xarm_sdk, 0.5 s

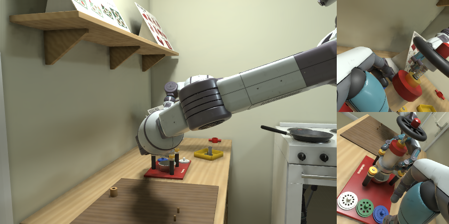R 836 -313 168, 0 0 -100, -5 100 0, 15, tips 22 33 153, 23 83 155, 9 54 93. L 779 -126 149, -38 -86 -34, -92 40 0, 68, tips 21 -14 153, 33 -102 155, 9 -102 154. Base. Camera 282 1089 457, 37 -92 -12, -93 -37 -1
right.set_servo_cartesian([836.1, -312.7, 167.8, 179.8, -0.1, -177.4])
right.set_gripper_position(109)
right.move_thumb(21.7, 33.1, 152.9)
right.move_index(22.9, 83.5, 154.7)
right.move_middle(8.7, 54.0, 93.1)
left.set_servo_cartesian([779.4, -125.8, 148.6, 179.3, -70.0, -112.8])
left.set_gripper_position(486)
left.move_thumb(21.3, -13.9, 153.2)
left.move_index(33.5, -102.4, 154.9)
left.move_middle(8.9, -102.2, 154.4)
base.move(0.0, 0.0, 0.0)

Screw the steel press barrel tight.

right.set_servo_cartesian([836.1, -312.7, 167.9, 179.9, -0.1, -177.4])
right.set_gripper_position(107)
right.move_thumb(21.5, 33.1, 152.8)
right.move_index(22.8, 83.7, 154.7)
left.set_servo_cartesian([775.2, -126.0, 148.4, 180.6, -70.3, -92.8])
left.move_thumb(21.6, -14.4, 153.2)
left.move_index(33.4, -102.2, 154.8)
base.move(0.0, 0.1, 0.0)
